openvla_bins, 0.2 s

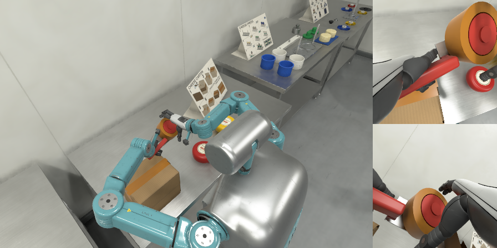R -82 21 1183, -44 40 80, -59 -80 7, 96, tips 15 -29 113, 21 121 114, 4 123 115. L -103 149 1155, 72 37 58, 62 1 -78, 0, tips 64 -97 79, 21 -37 75, 5 -41 68. Base. Camera 1946, -4 -71 -70

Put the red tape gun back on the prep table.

128 128 129 128 128 128 255 128 128 128 128 128 128 128 128 128 128 128 128 128 128 128 0 128 128 128 128 128 128 128 128 128 128 128 128
